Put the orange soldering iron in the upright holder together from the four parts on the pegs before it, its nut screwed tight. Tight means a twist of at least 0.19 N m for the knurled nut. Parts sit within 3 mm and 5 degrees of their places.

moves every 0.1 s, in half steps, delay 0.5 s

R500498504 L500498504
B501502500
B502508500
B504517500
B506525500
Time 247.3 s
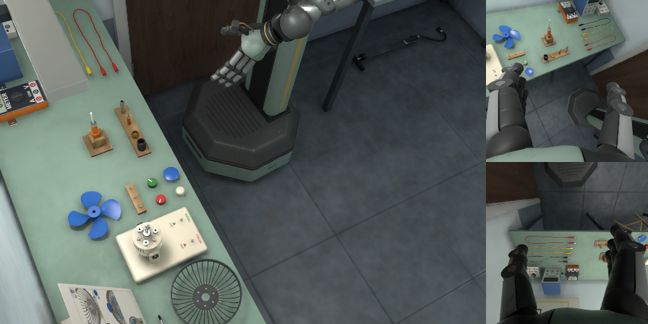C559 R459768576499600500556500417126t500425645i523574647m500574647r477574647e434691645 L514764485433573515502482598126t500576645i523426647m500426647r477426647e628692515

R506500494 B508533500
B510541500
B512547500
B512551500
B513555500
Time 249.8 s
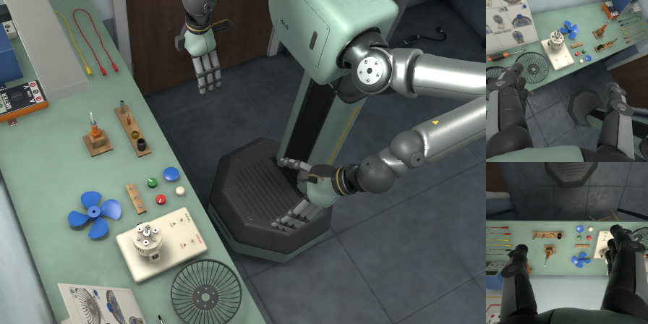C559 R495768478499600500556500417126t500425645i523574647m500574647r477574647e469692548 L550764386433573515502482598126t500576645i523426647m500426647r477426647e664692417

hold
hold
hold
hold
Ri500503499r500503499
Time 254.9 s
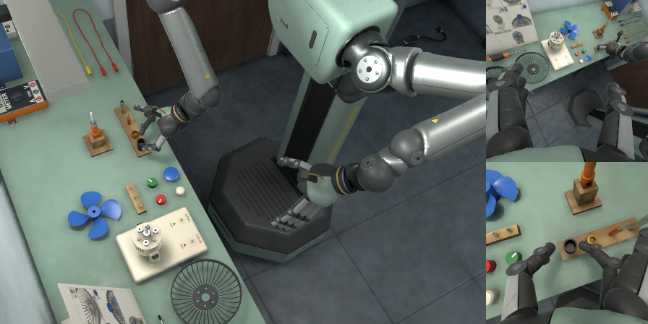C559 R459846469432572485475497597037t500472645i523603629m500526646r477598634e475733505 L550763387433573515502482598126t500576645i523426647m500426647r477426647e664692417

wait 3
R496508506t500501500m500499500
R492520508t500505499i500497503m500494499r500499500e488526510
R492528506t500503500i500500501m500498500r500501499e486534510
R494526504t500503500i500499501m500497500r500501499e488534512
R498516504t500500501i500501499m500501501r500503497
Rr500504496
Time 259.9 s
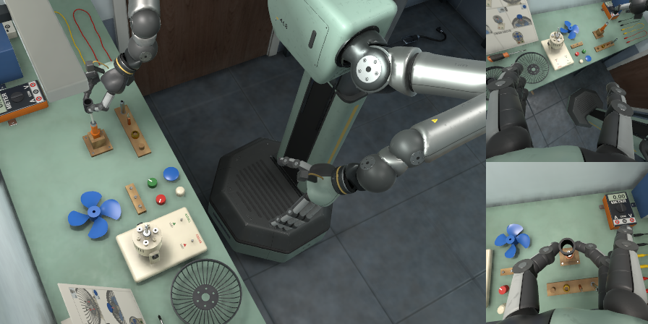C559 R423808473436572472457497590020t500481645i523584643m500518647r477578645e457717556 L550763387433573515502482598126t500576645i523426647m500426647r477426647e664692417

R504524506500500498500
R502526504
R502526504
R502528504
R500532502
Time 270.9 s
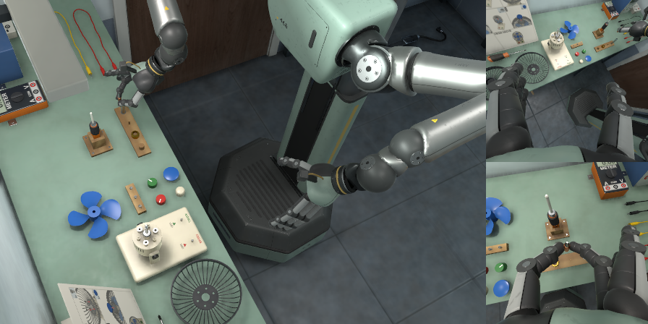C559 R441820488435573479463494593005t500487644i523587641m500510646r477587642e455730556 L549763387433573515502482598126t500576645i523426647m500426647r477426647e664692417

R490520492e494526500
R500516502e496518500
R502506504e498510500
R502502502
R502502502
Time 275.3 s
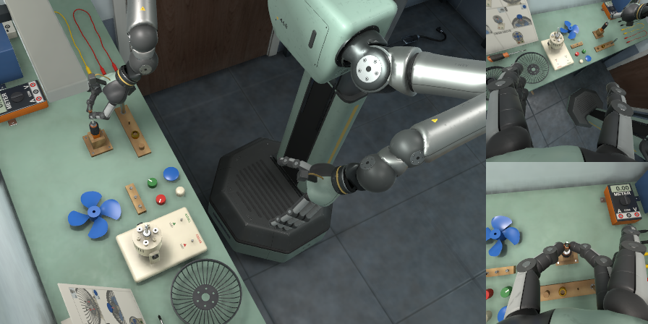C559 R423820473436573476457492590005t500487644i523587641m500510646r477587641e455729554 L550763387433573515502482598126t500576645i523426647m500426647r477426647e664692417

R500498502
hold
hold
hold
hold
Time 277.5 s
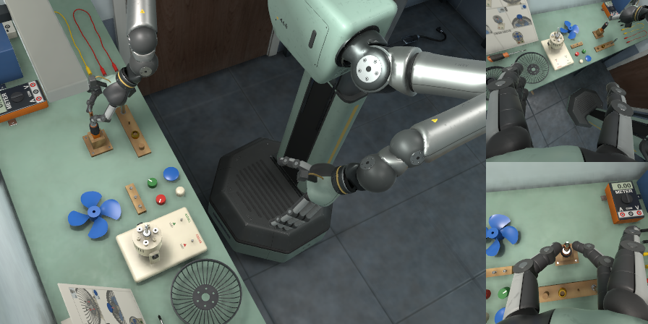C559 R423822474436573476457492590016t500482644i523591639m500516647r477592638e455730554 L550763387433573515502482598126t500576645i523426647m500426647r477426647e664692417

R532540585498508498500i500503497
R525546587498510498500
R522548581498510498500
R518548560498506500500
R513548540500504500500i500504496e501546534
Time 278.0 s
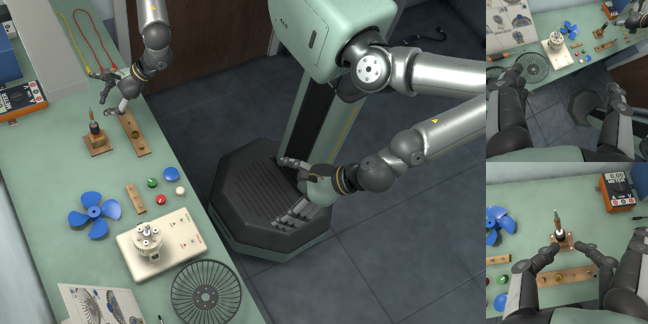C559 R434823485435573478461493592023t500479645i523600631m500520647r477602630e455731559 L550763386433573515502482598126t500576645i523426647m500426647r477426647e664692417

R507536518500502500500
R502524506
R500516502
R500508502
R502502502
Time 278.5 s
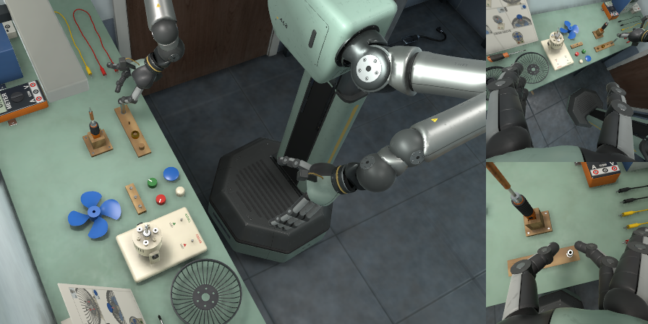C559 R439836502434573481467495594024t500478645i523600632m500520647r477602629e455737570 L549763387433573515502482598126t500576645i523426647m500426647r477426647e664692417

R502500502
hold
hold
R502506502t500501500i500503498m500498500
R502516502t500502500
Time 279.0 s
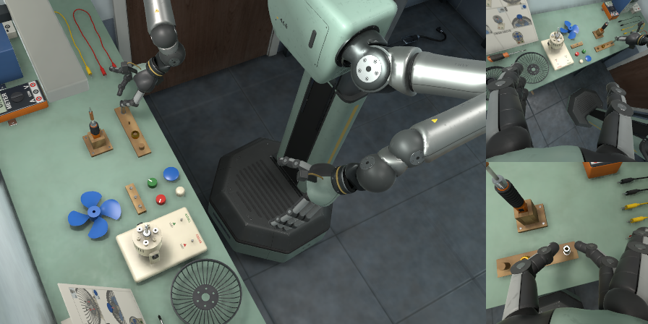C559 R439841504434573481467495594024t500478645i523600632m500520647r477602629e455743572 L549763387433573515502482598126t500576645i523426647m500426647r477426647e664692417

R502526500t500503499i500502498m500496499
R502530500t500506498i500498502m500491497r500497502e502522502
R502526502t500501500i500501499m500499500r500500499e502520504
R500518504t500502499i500499501m500497499r500500499
R502508502t500499501i500501499m500504501r500503498
Ri500502498m500503501r500501500
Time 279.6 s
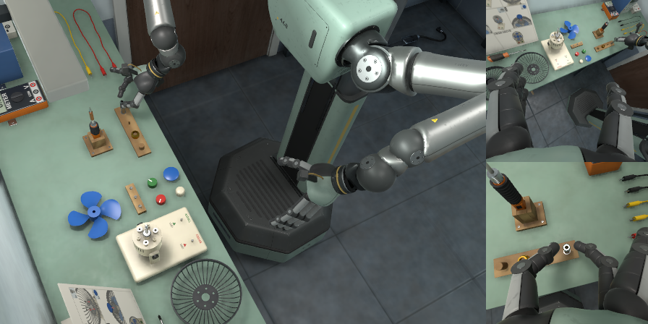C559 R439845504434573481467495594021t500479645i523602630m500518646r477602629e455745572 L549763387433573515502482598126t500576645i523426647m500426647r477426647e664692417

Rr500501500
Rm500500501
R500500502t500504500m500496500
hold
Rt500504500m500495500
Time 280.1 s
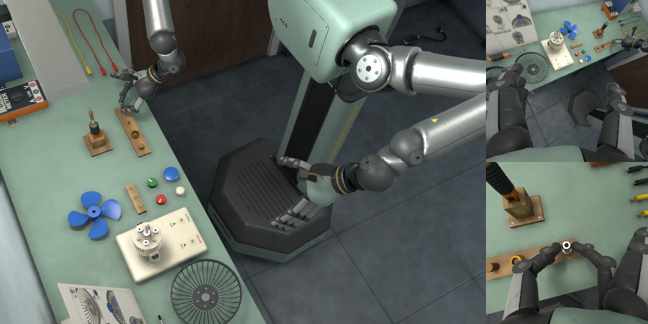C559 R439849504434573481467495594016t500482644i523601631m500515645r477603629e455748572 L549763387433573515502482598126t500576645i523426647m500426647r477426647e664692417

Rt500504500m500496500
Rt500501500m500498500
Rt500503498i500501499m500494497r500499501
Rt500506497i500497502m500489495r500496504
Rt500507497i500494505m500489495r500492506
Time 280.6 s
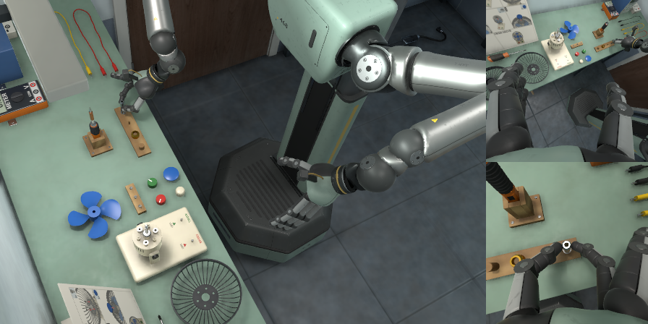C559 R439849504434573481467495594012t500484645i523600631m500514646r477602630e455748572 L549763387433573515502482598126t500576645i523426647m500426647r477426647e664692417

Rt500508497i500493505m500489495r500492506
Ri500495504m500489496r500494505
Rr500493504
Ri500499501r500493504
R502496502r500494504
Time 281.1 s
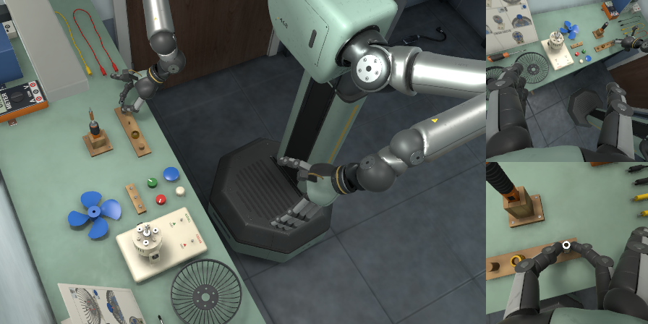C559 R439849504434573481467495594009t500485644i523597634m500512646r477600632e455748572 L549763387433573515502482598126t500576645i523426647m500426647r477426647e664692417

R500486502t500507498r500493504
R500476502
R500468502
R500460500m500489495r500496502
R496442494500498500500
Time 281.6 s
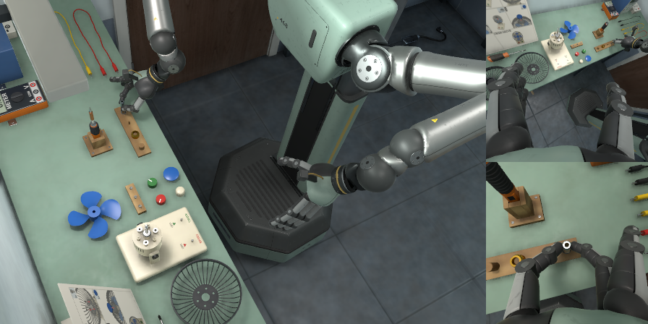C559 R439849504434573481467495594009t500486644i523589640m500512646r477588640e455748572 L549763387433573515502482598126t500576645i523426647m500426647r477426647e664692417

R492424488
R487408478500498500500
R485400470500496500500
R483396466500496500500e502442490
R483398466500496500500e506424486
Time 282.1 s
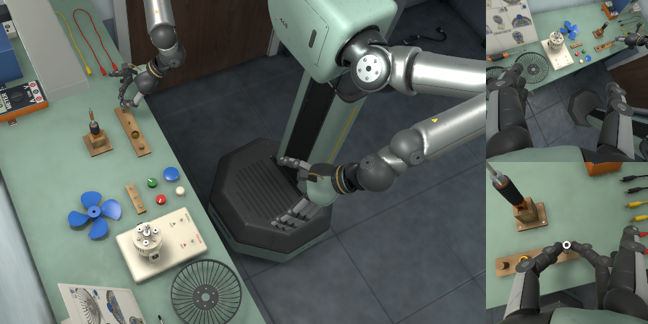C559 R439841503435573481467495594009t500486645i523589640m500512646r477581644e455745574 L549763387433573515502482598126t500576645i523426647m500426647r477426647e664692417

R479400463500496500500e509416480
R477406459500496500500e511424480
R470418445500494500500e513434470
R464438433500494502500e509456460
R464468431500494500500
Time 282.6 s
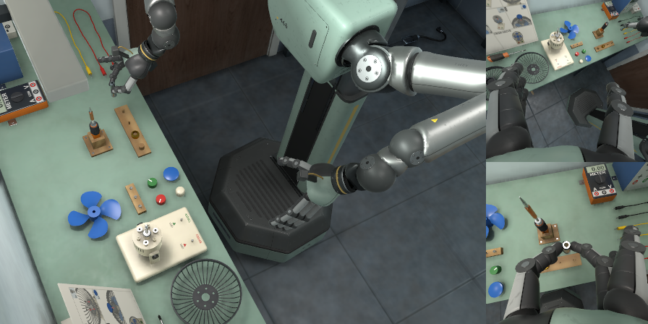C559 R435815496436573478464496593008t500485645i523589640m500512646r477580645e455733574 L549764387434573515502482598126t500576645i523426647m500426647r477426647e664692417

R470498441500494500500
R483518466
R494522488e494524486
R500516502e494522498
R502508504
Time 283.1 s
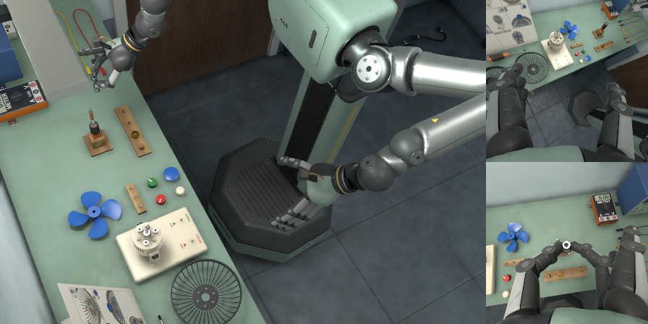C559 R427794480436573475459495591008t500485645i523589640m500512646r477580645e458714566 L550763387433573515502482598126t500576645i523426647m500426647r477426647e664692417

R502504504
R500504502
hold
hold
hold
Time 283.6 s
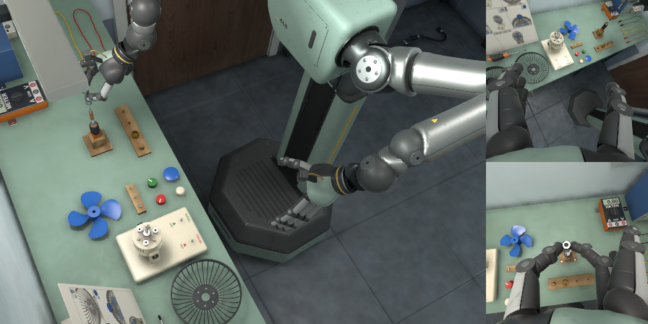C559 R423798473437573474457495590008t500485645i523589640m500512646r477580645e457717560 L549763387433573515502482598126t500576645i523426647m500426647r477426647e664692417

hold
R500506504
R498518504
R498526502
R500530502
R502528502
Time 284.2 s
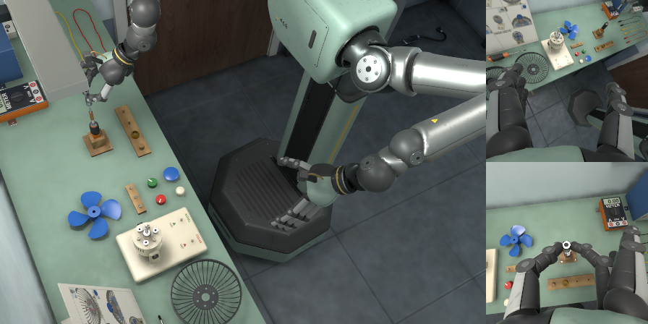C559 R423799473437573474457495590008t500485645i523589640m500512646r477580645e457718560 L549763387433573515502482598126t500576645i523426647m500426647r477426647e664692417

R502522502
R502516504
R502512504
R502512502
R500512502
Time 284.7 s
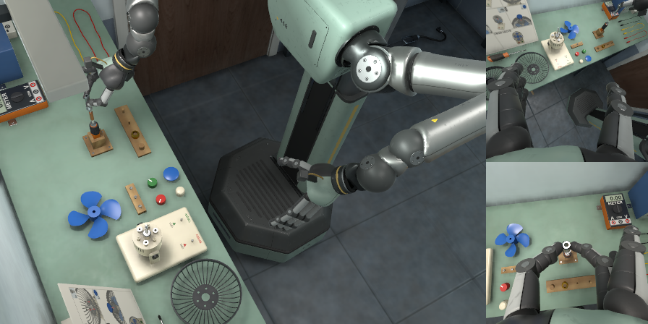C559 R423806473437573474457495590008t500485645i523589640m500512646r477580645e456722559 L549763387433573515502482598126t500576645i523426647m500426647r477426647e664692417

R500516502
R502522504
R502524502
R500526502
R500524504
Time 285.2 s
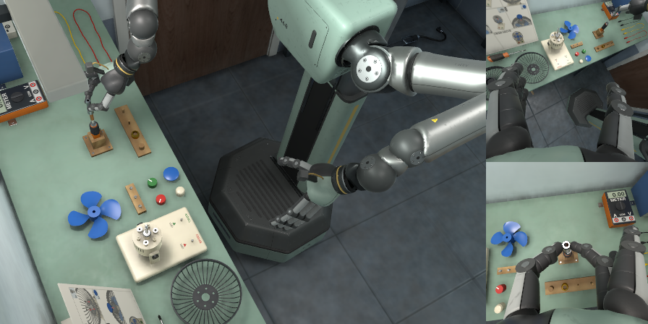C559 R423810473437573474457495590008t500485645i523589640m500512646r477580645e455724558 L550763387433573515502482598126t500576645i523426647m500426647r477426647e664692417

R502520502
R502510502
hold
hold
hold
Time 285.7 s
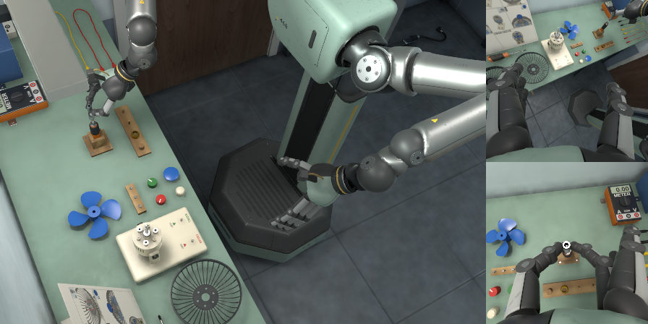C559 R423816473437573474457495590008t500485645i523589640m500512646r477580645e455728557 L550763387433573515502482598126t500576645i523426647m500426647r477426647e664692417

R500500502
R500504502
R502508502
R502508502
R500508502
R500508502
R502506504
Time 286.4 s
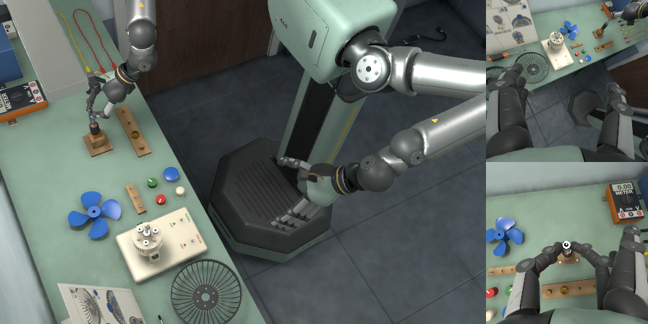C559 R423819473437573474457495590008t500485645i523589640m500512646r477580645e455729557 L550763387433573515502482598126t500576645i523426647m500426647r477426647e664692417

R502506504
R500506504
R500506502
R500506502
R500498502
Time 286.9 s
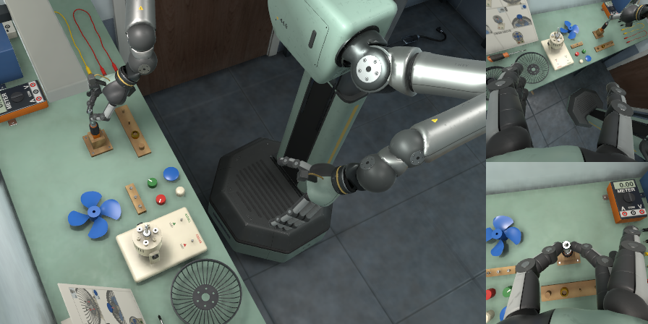C559 R423821473437573474457495590008t500485645i523589640m500512646r477580645e455731557 L549763387433573515502482598126t500576645i523426647m500426647r477426647e664692417

hold
hold
hold
hold
Rt500508497m500490497r500498500
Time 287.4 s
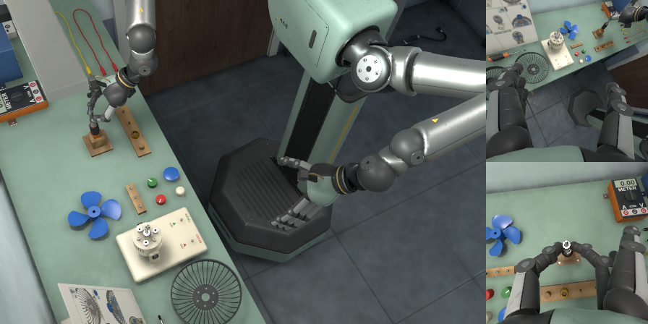C559 R423823473437573474457495590008t500486645i523589640m500512646r477580645e455732556 L550763387433573515502482598126t500576645i523426647m500426647r477426647e664692417

Rt500507497m500491497r500499500
Rt500503499m500496499
Rt500499500m500500499r500502500
hold
Rt500499500m500500499
Rt500499500m500501500
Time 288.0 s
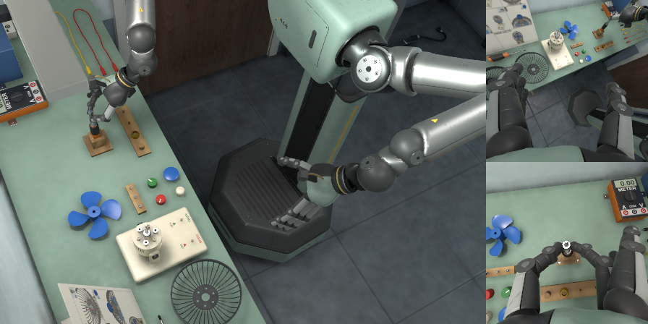C559 R423822473437573474457495590009t500485645i523589640m500512646r477579645e455732556 L550763387433573515502482598126t500576645i523426647m500426647r477426647e664692417

Rt500498500m500502500
Rt500495500m500504500
Rt500496500m500503500
Ri500506495r500510494
Rt500499500i500510492m500502500r500512493
R510496508t500497500i500511492m500505500r500513492
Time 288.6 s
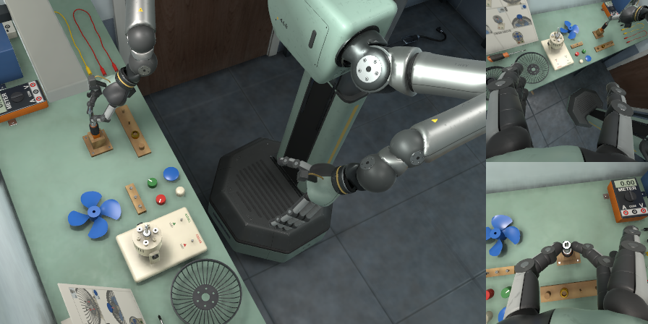C559 R423822473437573474457495590012t500484645i523589640m500514646r477580645e455732556 L549763387433573515502482598126t500576645i523426647m500426647r477426647e664692417

R522490513t500499500i500508493m500502501r500512492
R530488515t500496500i500505496m500504501r500509493
R534492515500502496500t500494500m500506500r500507494
R534500515502508492500t500494500i500504496
R530508513502512486500i500502498m500504500
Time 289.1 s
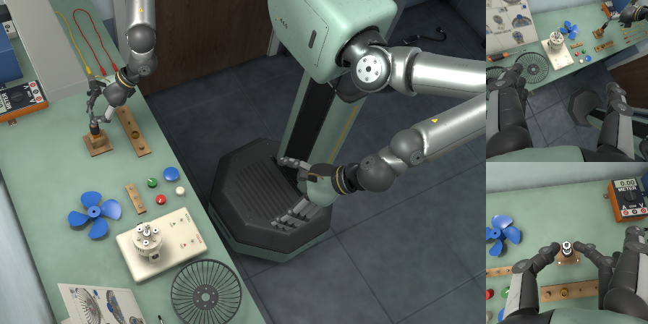C559 R423822473437573474457495590020t500480645i523593637m500517646r477587641e455732556 L550763387433573515502482598126t500576645i523426647m500426647r477426647e664692417

R526516509501516480500
R524522507501520476500i500503497r500504496
R522528507503522474500
R522528507503522474500r500503498
R522528507503522472500
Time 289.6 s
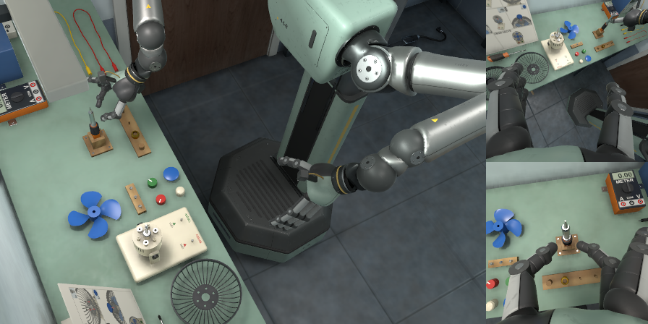C559 R431821477438575476459496591032t500475645i523601630m500524646r477598633e455731557 L550763387433573515502482598126t500576645i523426647m500426647r477426647e664692417

R522526507501522472500r500504496
R522526507501522472500r500503497
R522528507503522472500
R520528507503520472500
R520530509501520474500
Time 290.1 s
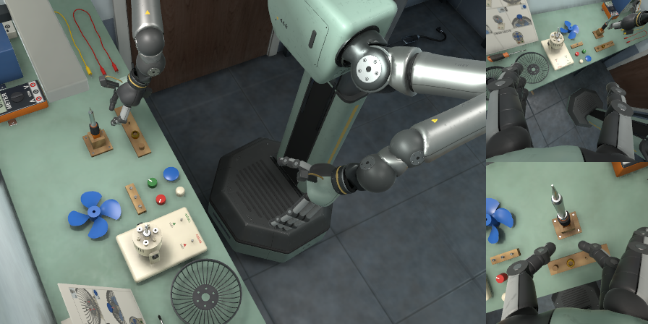C559 R438829479455589488479502598036t500472645i523600631m500526647r477599633e455734551 L549763387433573515502482598126t500576645i523426647m500426647r477426647e664692417

R522528507501522474500
R522530507501522472500
R518536507501518476500
R512542508502514484500
R508540506500508490500
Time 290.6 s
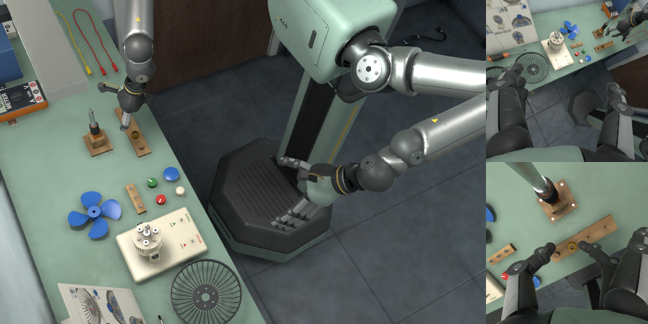C559 R445837480479598497500503600036t500472645i523600631m500526647r477602629e455740550 L550763387433573515502482598126t500576645i523426647m500426647r477426647e664692417

R504530504500504496500
R502518502
R502510502
hold
R500502502
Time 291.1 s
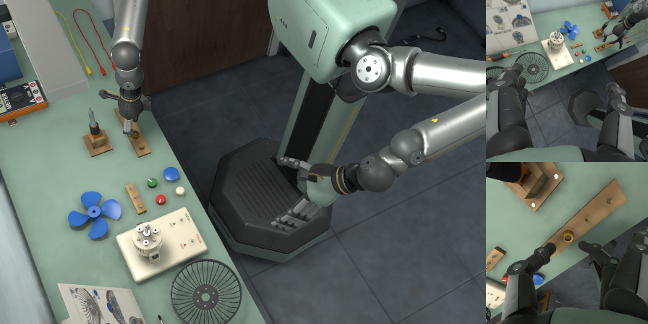C559 R450846481498600500517500599036t500472645i523600631m500526647r477602629e455746549 L550763387433573515502482598126t500576645i523426647m500426647r477426647e664692417

hold
hold
hold
R500500504t500502500i500502498m500498500
R500504504t500503499m500495499r500499501
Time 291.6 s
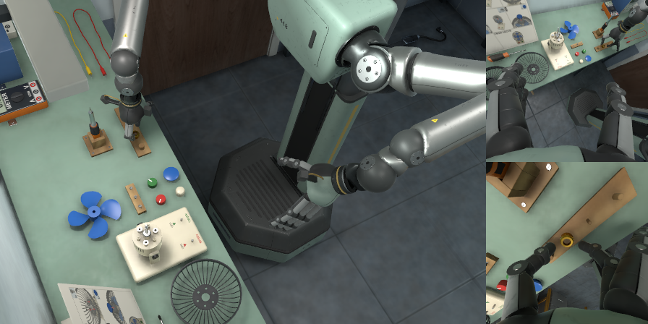C559 R450852482500600500519500598036t500472645i523600631m500526647r477602629e456749548 L550763387433573515502482598126t500576645i523426647m500426647r477426647e664692417

R500508504t500501500m500499500r500501500
R500510502500498500500t500501500m500498500
R498510502t500504499i500502498m500494498r500498502
R500510502t500499500i500503497m500500501r500499500
R502508502t500500501i500504496m500502500r500501499
R502506502t500499501i500503498m500503501
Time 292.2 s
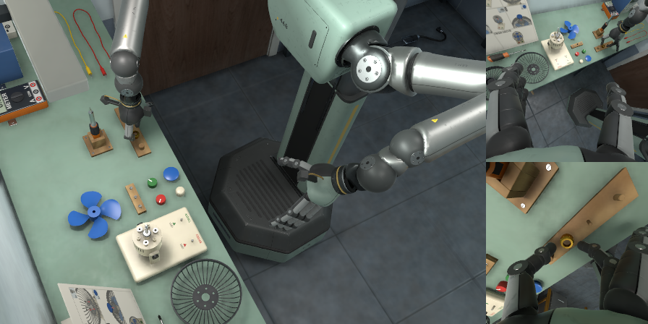C559 R450853482500600500519500598031t500474645i523600632m500523646r477602629e456750548 L550763387433573515502482598126t500576645i523426647m500426647r477426647e664692417

R500504502r500504496
Ri500504497r500503497
R502502504i500502498
R502504504r500502498
R500498502i500501499
